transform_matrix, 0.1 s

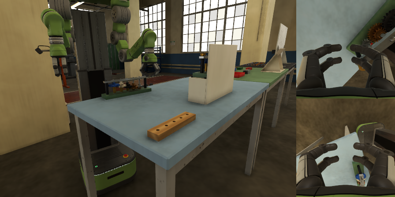R 423 -267 1021, 0 1 -100, -99 12 0, 35, tips 18 -26 130, 18 25 131, -18 25 131, -18 -25 131. L 404 242 966, 0 0 -100, -75 -66 0, 17, tips 19 17 130, 18 -17 130, -18 -17 131, -18 23 133. Base. Camera 1320 -308 1118, -83 48 -27, 51 86 -3
right matrix: -0.121 -0.993 -0.003 0.423 -0.993 0.121 0.007 -0.267 -0.007 0.004 -1.000 1.021; gripper: 0.035; thumb: 0.018 -0.026 0.130; index: 0.018 0.025 0.131; middle: -0.018 0.025 0.131; ring: -0.018 -0.025 0.131
left matrix: 0.658 -0.753 -0.001 0.404 -0.753 -0.658 -0.003 0.242 0.002 0.003 -1.000 0.966; gripper: 0.017; thumb: 0.019 0.017 0.130; index: 0.018 -0.017 0.130; middle: -0.018 -0.017 0.131; ring: -0.018 0.023 0.133
base: 0.000 0.000 0.000

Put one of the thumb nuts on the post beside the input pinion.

right matrix: -0.121 -0.993 -0.002 0.422 -0.993 0.121 0.006 -0.267 -0.006 0.003 -1.000 1.021; index: 0.018 0.025 0.130; middle: -0.018 0.026 0.131
left matrix: 0.773 -0.634 0.004 0.400 -0.634 -0.773 -0.001 0.243 0.004 -0.001 -1.000 0.966; gripper: 0.018; index: 0.018 -0.016 0.130; ring: -0.018 0.030 0.134
base: 0.000 0.000 0.001
